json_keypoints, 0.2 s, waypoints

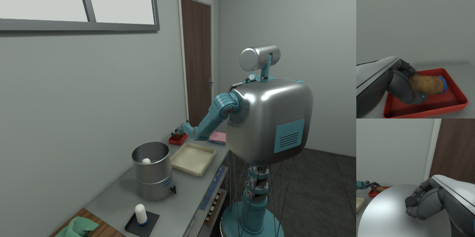R 570 -177 370, -16 58 -80, 92 37 9, 22, tips 15 28 124, 21 68 126, 4 61 126. L 645 329 63, 50 -32 -81, -54 -84 0, 43, tips 16 -16 124, 21 -74 126, 4 -73 126. Base. Camera -692 722 851, 87 -27 -41, -33 -94 -9
{"right": {"points": [588.5, -246.8, 466.4, 550.5, -185.0, 368.5, 588.9, -169.5, 372.3], "thumb": [15.3, 27.8, 124.2], "index": [21.5, 67.8, 125.5], "middle": [4.1, 61.1, 125.8]}, "left": {"points": [584.8, 367.4, 160.2, 627.5, 302.6, 63.4, 661.7, 355.2, 63.6], "thumb": [15.6, -16.2, 124.5], "index": [21.4, -74.4, 125.5], "middle": [4.0, -73.5, 125.5]}, "base": [0.0, 0.0, 0.000]}

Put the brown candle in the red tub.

{"right": {"points": [588.4, -247.0, 467.2, 557.2, -182.5, 370.0, 582.2, -172.4, 372.4], "thumb": [16.4, 37.8, 121.6], "index": [21.2, 61.9, 124.1], "middle": [4.3, 58.3, 124.9]}, "left": {"points": [576.3, 372.6, 149.4, 622.8, 314.2, 52.4, 648.6, 354.1, 52.5], "thumb": [14.8, -26.2, 123.5], "index": [21.0, -67.5, 124.5], "middle": [4.0, -71.2, 125.3]}}
